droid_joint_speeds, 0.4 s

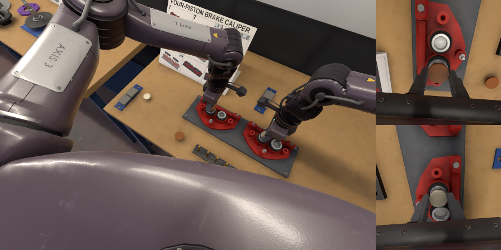R joints 100 58 -119 118 -69 -6 81, 392 -246 92, 0 0 -100, 92 -38 0, 33. L joints 97 2 -117 79 -65 12 55, 485 -23 92, 0 0 -100, -92 39 0, 39. Torso joints 822. Base. Camera 116 9 651, 42 8 -90, 19 -98 0

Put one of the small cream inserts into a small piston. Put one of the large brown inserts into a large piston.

[-0.01, 0.00, 0.00, 0.00, 0.01, -0.01, 0.00, 0.78, -0.01, 0.00, 0.00, 0.00, 0.00, -0.01, 0.00, 0.71, 0.000, 0.000, 0.000, 0.000]
